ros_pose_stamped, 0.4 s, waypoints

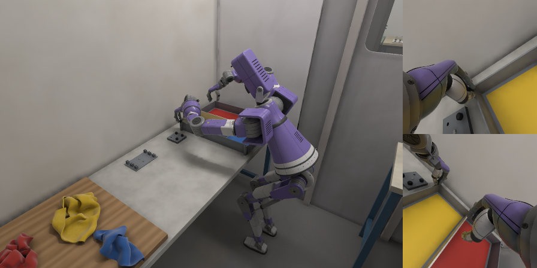R 562 -180 992, 0 0 -100, 98 20 0, 39, tips 15 20 125, 21 74 126, 4 74 126, -13 75 122. L 700 43 884, 1 0 -100, -100 4 -1, 8, tips 14 -37 123, 22 -56 125, 3 -63 126, -13 -53 122. Base. Camera -372 1278 1760, 50 -69 -52, -82 -58 -2
right_pose: {position: {x: 0.5618, y: -0.1797, z: 0.9924}, orientation: {x: -0.634, y: -0.773, z: 0.000, w: 0.000}}
right_gripper: {position: 0.0394}
right_thumb: {thumb_x: 0.0145, thumb_y: 0.0201, thumb_z: 0.1246}
right_index: {index_x: 0.0213, index_y: 0.0744, index_z: 0.1256}
right_middle: {middle_x: 0.0038, middle_y: 0.0745, middle_z: 0.1256}
right_ring: {ring_x: -0.0127, ring_y: 0.0747, ring_z: 0.1218}
left_pose: {position: {x: 0.6997, y: 0.0433, z: 0.8840}, orientation: {x: -0.692, y: 0.722, z: -0.005, w: 0.003}}
left_gripper: {position: 0.0079}
left_thumb: {thumb_x: 0.0140, thumb_y: -0.0368, thumb_z: 0.1233}
left_index: {index_x: 0.0218, index_y: -0.0562, index_z: 0.1248}
left_middle: {middle_x: 0.0026, middle_y: -0.0633, middle_z: 0.1261}
left_ring: {ring_x: -0.0127, ring_y: -0.0533, ring_z: 0.1217}
base: {forward: 0.0000, left: 0.0000, turn_left: 0.000}

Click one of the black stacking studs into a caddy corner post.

right_pose: {position: {x: 0.5626, y: -0.1798, z: 0.9921}, orientation: {x: -0.634, y: -0.773, z: 0.001, w: 0.000}}
right_gripper: {position: 0.0391}
right_thumb: {thumb_x: 0.0147, thumb_y: 0.0202, thumb_z: 0.1246}
right_index: {index_x: 0.0205, index_y: 0.0742, index_z: 0.1256}
right_middle: {middle_x: 0.0039, middle_y: 0.0745, middle_z: 0.1256}
right_ring: {ring_x: -0.0126, ring_y: 0.0740, ring_z: 0.1218}
left_pose: {position: {x: 0.6992, y: 0.0421, z: 0.8853}, orientation: {x: -0.691, y: 0.722, z: -0.002, w: 0.000}}
left_gripper: {position: 0.0000}
left_thumb: {thumb_x: 0.0178, thumb_y: -0.0586, thumb_z: 0.1146}
left_index: {index_x: 0.0203, index_y: -0.0445, index_z: 0.1201}
left_middle: {middle_x: 0.0040, middle_y: -0.0521, middle_z: 0.1224}
left_ring: {ring_x: -0.0127, ring_y: -0.0532, ring_z: 0.1217}
base: {forward: -0.0001, left: 0.0000, turn_left: 0.000}
